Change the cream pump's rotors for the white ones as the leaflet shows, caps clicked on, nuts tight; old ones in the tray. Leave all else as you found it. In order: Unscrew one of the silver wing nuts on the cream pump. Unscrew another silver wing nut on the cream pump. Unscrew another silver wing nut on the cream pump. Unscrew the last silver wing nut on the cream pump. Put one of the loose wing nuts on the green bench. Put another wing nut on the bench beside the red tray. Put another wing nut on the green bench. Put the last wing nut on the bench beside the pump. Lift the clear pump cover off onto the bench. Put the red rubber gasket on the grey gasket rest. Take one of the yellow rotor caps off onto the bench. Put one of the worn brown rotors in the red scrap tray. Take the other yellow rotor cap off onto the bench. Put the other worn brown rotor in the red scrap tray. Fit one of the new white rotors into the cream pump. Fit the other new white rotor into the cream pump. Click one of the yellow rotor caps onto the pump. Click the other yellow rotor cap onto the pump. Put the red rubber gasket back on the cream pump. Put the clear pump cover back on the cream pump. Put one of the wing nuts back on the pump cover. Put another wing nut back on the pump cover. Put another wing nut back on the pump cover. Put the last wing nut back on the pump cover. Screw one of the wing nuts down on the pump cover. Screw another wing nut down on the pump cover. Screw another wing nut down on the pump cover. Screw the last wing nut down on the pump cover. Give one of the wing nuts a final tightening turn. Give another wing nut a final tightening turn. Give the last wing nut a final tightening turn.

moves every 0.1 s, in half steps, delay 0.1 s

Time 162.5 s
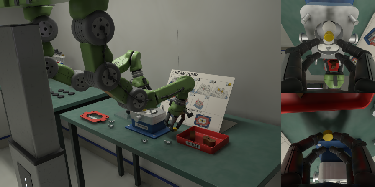C516 R530639574476594525427500431019t518482647i518518647m482511645r482488645e485578509 L499614597520595478573500568037t518526646i518474646m482474646r482525646e419571575

Lt500496500i500505500m500504500r500496500
L498498498
Lt500496500i500505500m500504500r500496500
Lt500496500i500505500m500504500r500496500
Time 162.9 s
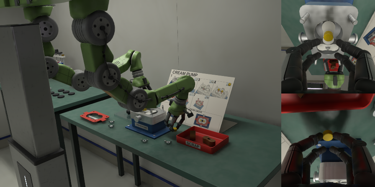C516 R530639574476594525427500431019t518482647i518518647m482511645r482488645e485578509 L499613597520595477574500568031t518523646i518477647m482477646r482523646e419571575

Lt500496500i500505500m500504500r500496500
Lt500496500i500505500m500504500r500496500
Lt500496500i500505500m500504500r500496500
Lt500496500i500505500m500504500r500496500
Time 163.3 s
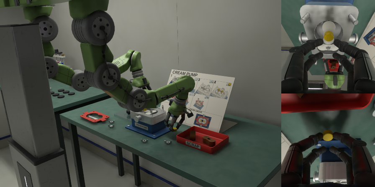C516 R530639574476594525427500431019t518482647i518518647m482511645r482488645e485578509 L499613597520595477574500568019t518518646i518483647m482481646r482518646e419571575

Lt500496500i500505500m500504500r500496500
Lt500496500i500505500m500504500r500496500
Lt500496500i500504500m500504500r500496500
Lt500496500m500504500r500496500
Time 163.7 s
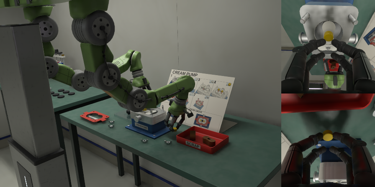C516 R530639574476594525427500431019t518482647i518518647m482511645r482488645e485578509 L499613597520595477574500568010t518514646i518488647m482485646r482514646e419571575

Lt500499500i500503499m500503499r500497499
Lt500494497i500511495m500510496r500489496
Lt501500500i500501500m500501500r500499500
Lt500496499i500506498m500506498r500494498
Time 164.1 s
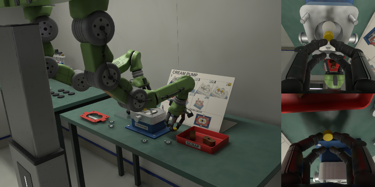C516 R530639574476594525427500431019t518482647i518518647m482511645r482488645e485578509 L499613597520595477574500568001t518510646i518493645m482491645r482509645e419571575

Lt500492497i500510495m500511495r500490495
Ri499494498 Lt500500501i500496501m500498501r500502501
L498502498i500495502m500497502
L498508498
Rt501503499i499494498 L498512498r500502501
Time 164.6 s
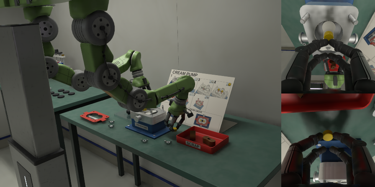C516 R530639574476594525427500431019t518482647i518518647m482511645r482488645e485578509 L499614597520595478574500568001t518509646i518492646m482491646r482508646e419571575

Ri499494498 L498512500
Ri499494498 L496512500
Ri499494498 L496516498
L496516498t500502500
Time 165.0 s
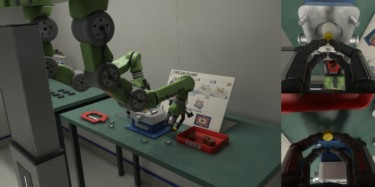C516 R530639574476594525427500431019t519482647i518517647m482511645r482488645e485578509 L499615597521595478574500568002t518508646i518490646m482491646r482509646e419572575

Lt500502501
hold
Lm500501500r500499500
Lt500498499i500505498m500506497r500494497
R496488502 L496508500t500497499i500506498m500507497r500493497
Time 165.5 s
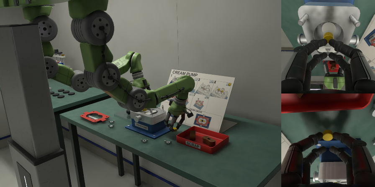C516 R530639574476594525427500431019t519482647i518517647m482511645r482488645e486578510 L499615596521595478573500568002t518508646i518490646m482491646r482509646e419572575

R492470504 L496498500m500505498r500495498
R488448507 L496484498r500496499
R483426511 L496474498t500503502i500497502m500497502r500503502
R477412513 L488470503t500509501i500491501m500491501r500509501
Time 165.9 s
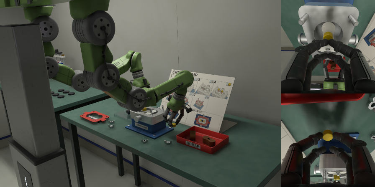C516 R528629576476594525427500431019t519482647i518517647m482511645r482488645e484577510 L499613597520595478573500568000t518508646i518493645m482493646r482507646e419571575

R473406516t499504499 L473474514502500502500t500514501i500486501m500486501r500514501
R463410520t499505498i500493497m500499499r500501499 L452474529504500504500t500516500i500482501m500482500r500518500
R454420531t500506498i500491497m500497499r500503499 L432474540506500506500t500517500i500481501m500481500r500519500
R438444541t500507498i500490497r500504499 L419482549506500506500t500517500i500481500m500481500r500519500
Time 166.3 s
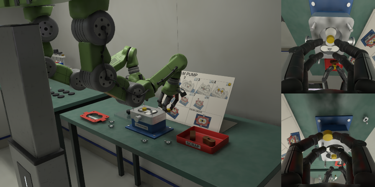C516 R521611580477594525427500431019t518482647i518517646m482510644r482488645e483572512 L490607602518596480573500568034t518526647i518475647m482475646r482525646e415569575

R425470550t500508497i500488496m500495498r500505498 L411500553506500508500t500518500i500481500m500481500r500519500
R421498550 L409518555506500508500t500518500i500481500m500481500r500519500
R428518546t500505499i500492498m500501501r500498501 L411528553506500508500t500518500i500481500m500481500r500519500
R446530533m500502501r500498501 L413534551508500508500t500518500i500481500m500481500r500519500
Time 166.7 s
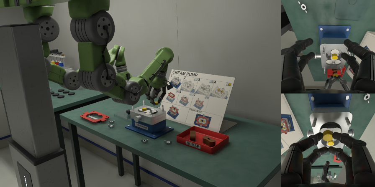C516 R506609591477594524427500431018t518483647i518517646m482507643r482492644e478573515 L471610614515598485573500568080t518548647i518453647m482453647r482547647e406569573

R471532516 L413536551509500510500t500517500i500481500m500481500r500519500
R490526505t500506498 L432528538506500508500t500517500i500482500m500482500r500518500
Rt500504499i500494498m500502501r500498501 L467514516t500514499i500485499m500485499r500515499
Ri500495498m500503501r500497501 L490504503
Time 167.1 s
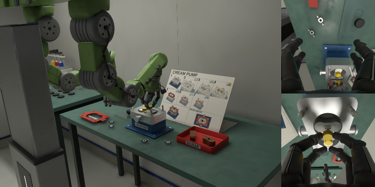C516 R502614594476594524427499431019t518482647i518517647m482508644r482490644e476575515 L458615622511599488573500568120t518568647i518432647m482432647r482568647e402570572

Rt500503499i500496499m500504501r500496501
Lt500501500m500499500r500501500
Rt500503499i500497499r500497501 L500498498
Ri500495498r500499500
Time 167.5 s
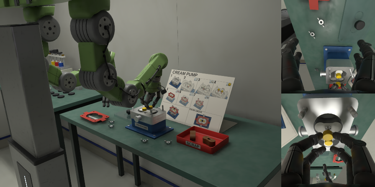C516 R502614594476594525427500431020t518482647i518517647m482512645r482487645e476576515 L458616622510599489573500568126t518574646i518426646m482426646r482574646e401570572

R498498496t500504499i500494498m500499500r500501500 L502498496
Rt500505498i500493498m500498500r500502499
L500498498
hold
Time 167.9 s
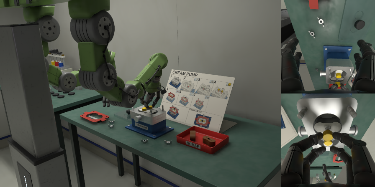C516 R502614593476594525427500431019t518482647i518517647m482511645r482487645e476576515 L458616622510599489573500568126t518574646i518426646m482426646r482574646e401570572

hold
R502498494 L463514520502500502500
R506498492 L428528542506500506500
R504502492 L411536549508500508500
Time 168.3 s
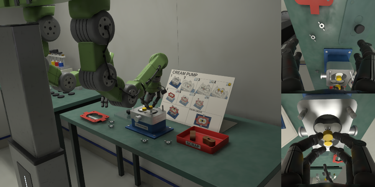C516 R502614593476594525427500431019t518483647i518517647m482510645r482487645e476576514 L451619627509599491573500568126t518574646i518426646m482426646r482574646e399571571

R500506496 L411534551508500508500e484502495
R498510498 L411534551508500508500e486500499
R500512498 L413536551508500508500
R500514498 L416534547506500506500
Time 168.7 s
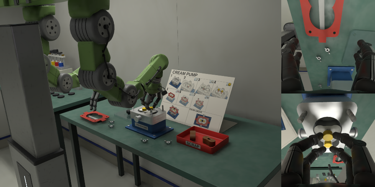C516 R502616592476594525427499431019t518483647i518517647m482510645r482487645e476576514 L434625637504600495573500568126t518574646i518426646m482426646r482574646e397571571

R500510498 L422530544506500506500
R500508498 L440524535506500506500
R500506496t500503499i500495498 L457516522506500506500
Rt500501500i500498500 L479506511
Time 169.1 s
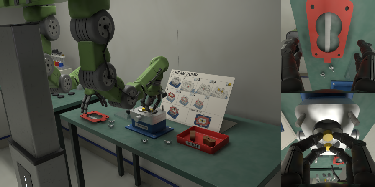C516 R503618592476594525427499431019t518483647i518518647m482510645r482487645e476576514 L419632646501600498573500568126t518574646i518426646m482426646r482574646e395573572

Rt500499500i500501500m500501500r500499500
Rt500499500i500502500m500502500r500498500 L500498498
Rt500498500i500502500m500503500r500497500
Rt500498500i500503500m500503500r500497500
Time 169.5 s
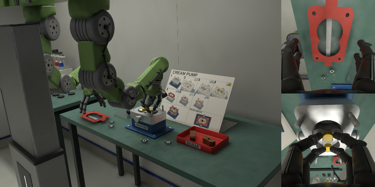C516 R503618592476594525427500431022t518481647i518519647m482511645r482486645e476577514 L418632647500600500573500568126t518574646i518426646m482426646r482574646e395573572

Rt500495500i500505500m500509501r500493501
Rt500494500i500507500m500512501r500491501
Rr500491501
Ri500503500m500507501r500494501
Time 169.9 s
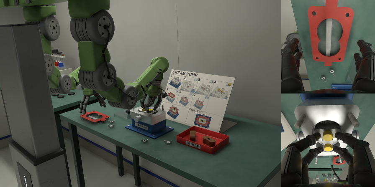C516 R503618592476594525427500431035t518475647i518525647m482522646r482478646e476577514 L418632647500600500573500568126t518574646i518426646m482426646r482574646e395573572

Rm500503500
Rm500502500
R500498500r500499500
R496488502
R494480504
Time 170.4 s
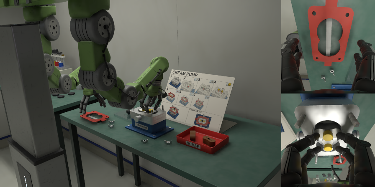C516 R503618592476594525427500431036t518474647i518526647m482526646r482475646e476577514 L418632647500600500573500568126t518574646i518426646m482426646r482574646e395573572

R494478502
R498480500
R500486498
hold
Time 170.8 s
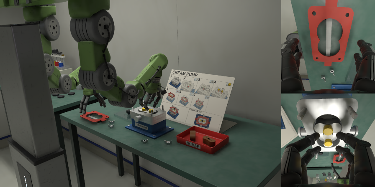C516 R502614593476594525427500431036t518474647i518526647m482526646r482474646e476575515 L418632647500600500573500568126t518574646i518426646m482426646r482574646e395573572

hold
Rt500504499i500496499m500498500r500502500
Rt500506499i500494499m500495500r500505500
hold
Rt500505500i500495500m500495500r500505500
